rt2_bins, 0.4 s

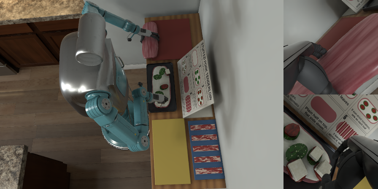R 323 -96 925, 0 1 -100, 99 -11 0, 26, tips 16 18 107, 16 75 108, 6 44 74. L 332 430 862, 27 -6 -96, -95 16 -28, 96, tips 16 21 118, 22 -111 121, 2 -106 122. Base. Camera 288 -636 2367, -4 39 -92, 99 -11 -9

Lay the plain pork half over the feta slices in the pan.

0 128 128 118 129 129 111 184 128 128 128 128 128 128 128 128 128 128 128 128 128 128 128 0 128 128 128 128 128 128 128 128 128 128 128 128
